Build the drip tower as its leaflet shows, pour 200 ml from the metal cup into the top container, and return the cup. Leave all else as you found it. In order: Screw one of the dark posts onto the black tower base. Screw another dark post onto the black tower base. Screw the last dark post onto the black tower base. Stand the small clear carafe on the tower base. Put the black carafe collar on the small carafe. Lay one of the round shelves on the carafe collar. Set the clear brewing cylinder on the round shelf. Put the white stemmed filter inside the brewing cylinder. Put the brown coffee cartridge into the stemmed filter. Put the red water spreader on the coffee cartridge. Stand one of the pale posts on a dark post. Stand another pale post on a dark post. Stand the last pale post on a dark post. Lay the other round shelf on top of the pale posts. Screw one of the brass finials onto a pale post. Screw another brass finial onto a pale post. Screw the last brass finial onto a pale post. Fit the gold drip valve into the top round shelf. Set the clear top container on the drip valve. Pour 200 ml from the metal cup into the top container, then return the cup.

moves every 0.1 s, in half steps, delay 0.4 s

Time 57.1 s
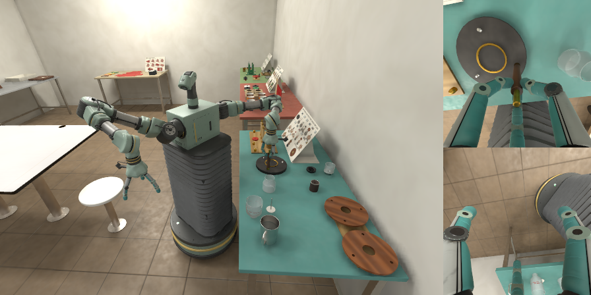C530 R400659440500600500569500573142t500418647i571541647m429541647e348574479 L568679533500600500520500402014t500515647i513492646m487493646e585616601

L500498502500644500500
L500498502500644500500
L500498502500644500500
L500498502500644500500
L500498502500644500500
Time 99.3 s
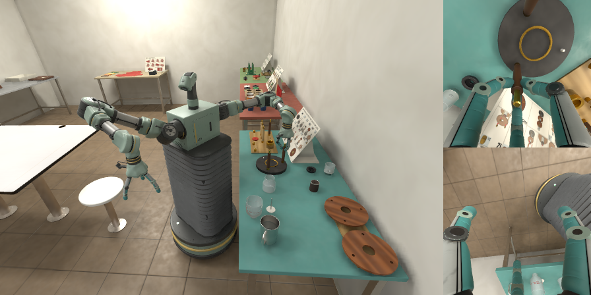C530 R401659440500600500569500573142t500418647i571541647m429541647e348575479 L597679551500600500406500533014t500515645i513493646m488492646e580616620

Lt500499500i499500500m501500500
L498496502500498500500t500502500i501499500m499499500
L498498502500492500500t500503500i502499500m498499500
L498498500500456500500t500504499i503499499m497498499
L498498500500414500500t500505500i505498499m495498499
L498498500500382500500m495498500
L500498502500368500500t500502501i503498500e502508496
L500498502500366500500t500501501m498499501
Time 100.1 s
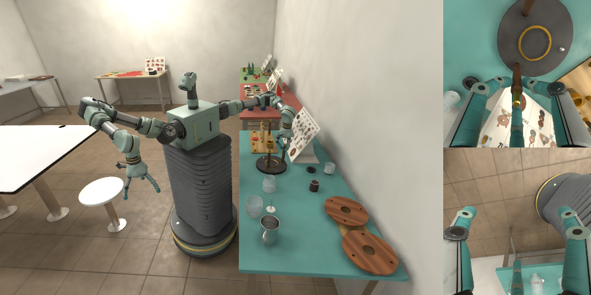C530 R400659440500600500569500573142t500418647i571541647m429541647e348575480 L597679551500600500405500532019t500518646i516491647m486491646e580616620

L500498502500366500500
L498498502500366500500
L498498502498366500500
L498498502500364500500
L498498500500364500500
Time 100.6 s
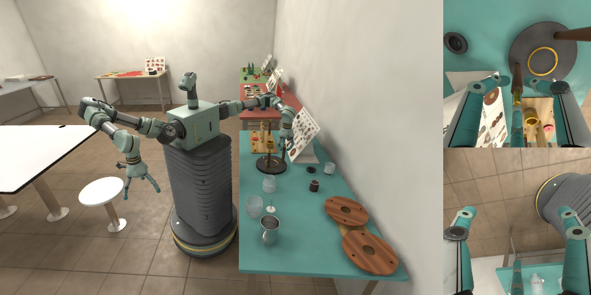C530 R400659440500600500569500573142t500418647i571541647m429541647e348575479 L597679551500600500413500450029t500522646i520489646m481489646e580617620

L500496500500364500500
L500498500500366498500
L498498502500366498500e500508500
L498498502500366500500
L498498502500366500500
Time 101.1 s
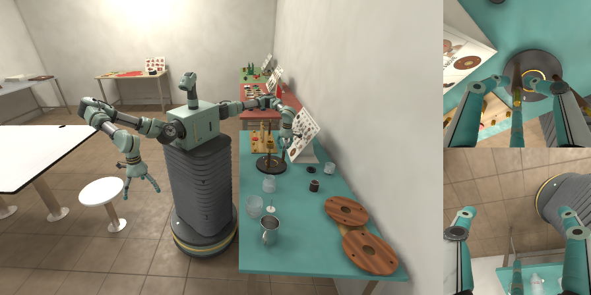C530 R400659440500600500569500573142t500418647i571541647m429541647e348575479 L597679551500600500483500401029t500523647i520489646m480489647e580620620

L498498500500366500500
L498498500500366500500
L498498500500364500500
L500496502498364500500
L500496502500364500500
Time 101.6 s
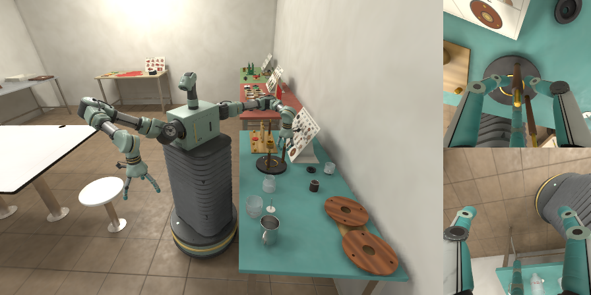C530 R400659440500600500569500573142t500418647i571541647m429541647e348575479 L597679551500600500572500430029t500523647i520489646m480489647e580623620

L500498502500366500500
L498498502500366500500
L498498500500366500500
L498498502500366500500e500508500
L498498500500366500500
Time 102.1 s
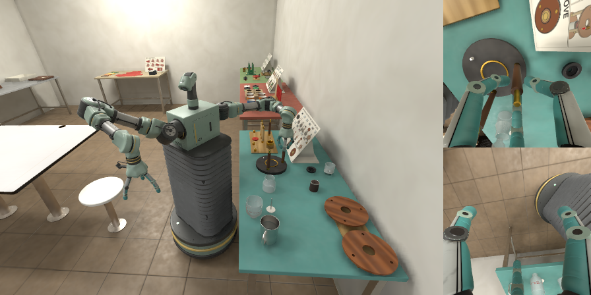C530 R400659440500600500569500573142t500418647i571541647m429541647e348575480 L597678551500600500595500530029t500523647i520489646m480489647e580626619

L498498502500366500500
L498498502500364500500
L498498502500372500500t500496500i497501500m503502500
L500498502500408500500t500495500i497502500m504502500
L500498500500450500500t500495500i497502500m504503500
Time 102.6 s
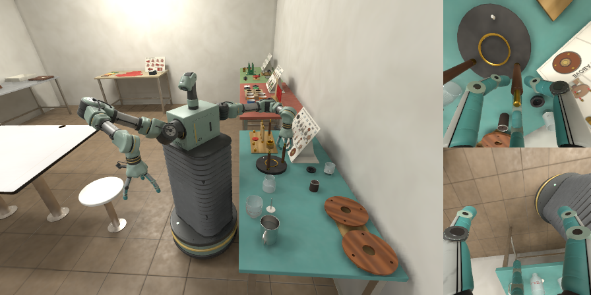C530 R400659440500600500569500573142t500418647i571541647m429541647e348575480 L597679551500600500538500592029t500523647i520489646m480489647e580628619

Lt500495500i497502500m504503500
Lt500495500i497502500m504503500
Lt500495500i496502500m505502500
Lt500500499m501500500
Lt500496498i497501499m504502498
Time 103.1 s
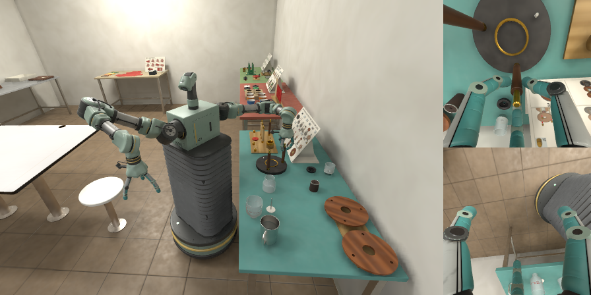C530 R400659440500600500569500573142t500418647i571541647m429541647e348575479 L597679551500600500461500592021t500518647i517490646m484491647e580631619

Lt500490495i490506494m512507493
L498498502500524500500t500486494i486508492m516509491
L498496502500564500500
L498496500498604500500
L498496500498626500500
L498496500500632500500i487509492m516509491
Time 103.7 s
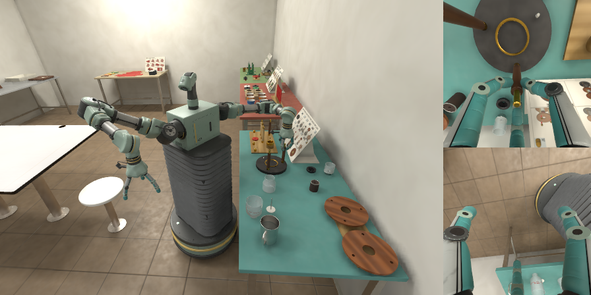C530 R400659440500600500569500573142t500418647i571541647m429541647e348575479 L597679551500600500461500592015t500515647i514492646m486492647e580631618

L498496500500634498500t500486493i485510491m518510489
L498496500500634498500t500485492i483511489m520511488
L498496500500636500500t500484491i482511488m520511487
L498496500500636500500
L496496500500636500500
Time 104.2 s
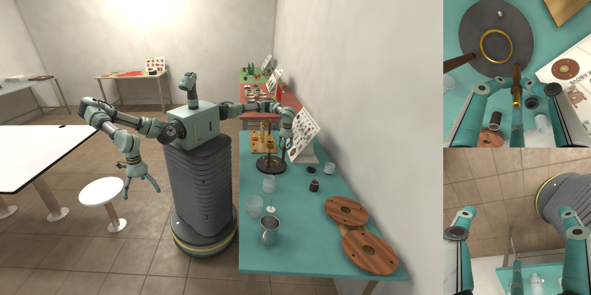C530 R401659440500600500569500573142t500418647i571541647m429541647e348575479 L597679551500600500535500594014t500514646i513492646m486493646e580629619

L496496500500634500500
L496496502500634500500
L496496502500634500500
L498496502500636500500
L496496502500636500500
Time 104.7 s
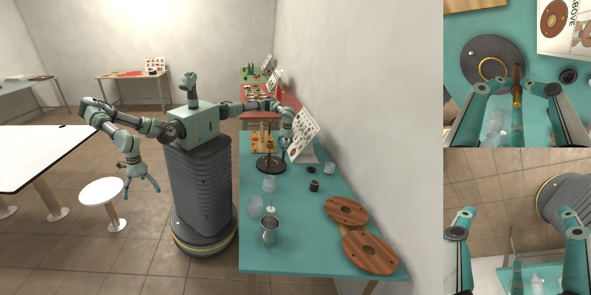C530 R401659440500600500569500573142t500418647i571541647m429541647e348575480 L597679551500600500597500524014t500514646i513492646m487493646e580626619

L498496502500636500500
L498496502500634500500
L498496502500634500500
L498496502500634500500
L498496502500636498500e500480496
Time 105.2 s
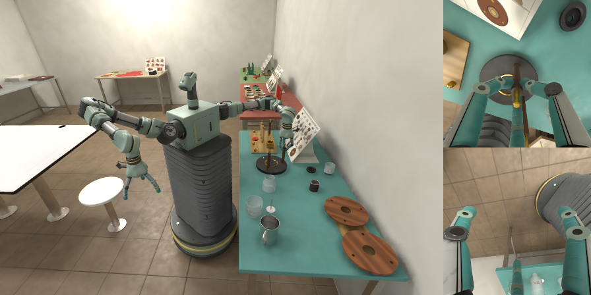C530 R401659440500600500569500573142t500418647i571541647m429541647e348575480 L597679551500600500574500433014t500514646i513492646m487493646e580623620

L498496502500636498500
L498496502500636500500
L498496502500634500500t500484492i483512489
L498496502500634500500
L498496502500634500500
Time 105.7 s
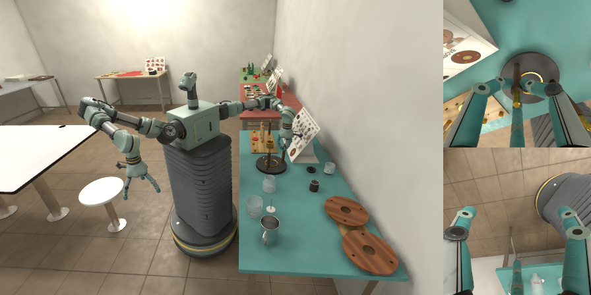C530 R400659440500600500569500573142t500418647i571541647m429541647e348575480 L597679551500600500496500400014t500514646i513492646m487493646e580621620

L498496502500636500500
L498496502500636500500
L500496502500636500500
L500496502500612498500
L500496500500570498500
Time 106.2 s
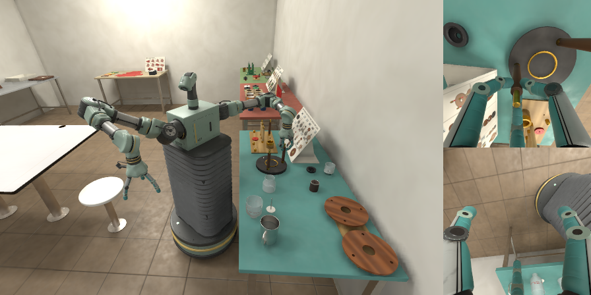C530 R400659440500600500569500573142t500418647i571541647m429541647e348575480 L597679551500600500415500447014t500514646i514492646m487493646e580618620

hold
Lt500489495i488508493m514508492
hold
hold
L498496502
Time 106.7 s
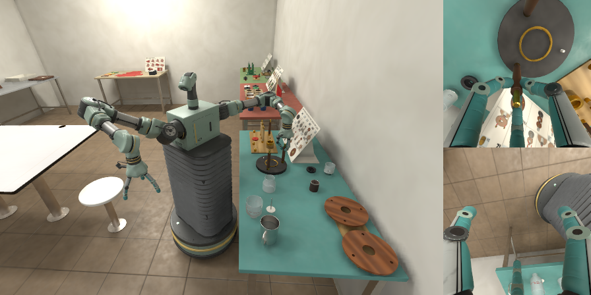C530 R400659440500600500569500573142t500418647i571541647m429541647e348575480 L597679551500600500405500530014t500514646i514492646m487493646e580616620

Lt500491496i491506495m511506494
Lt500497499i497502499m504502499
Lt500501500i501500500m499500500
L498496500500498500500t500502500i502499500m498499500
L498498502500490500500t500503499i503499499m497499499
L498498500500452500500t500504499i503498499m497498499
L498498502500410500500t500506500i504497500m496497500
L498498502500376500500i503498501
L500498502500362500500
L500498502498358500500e500510502
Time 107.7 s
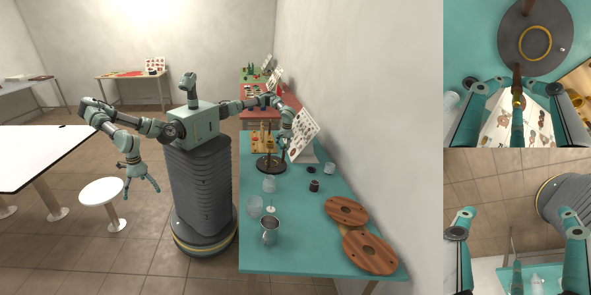C530 R400659440500600500569500573142t500418647i571541647m429541647e348575480 L597679551500600500405500532019t500517647i516491646m484492647e580616619

L498498502498358500500
L498498500498358500500
L498498502500358500500
L498498502500356500500
L498498502500356500500
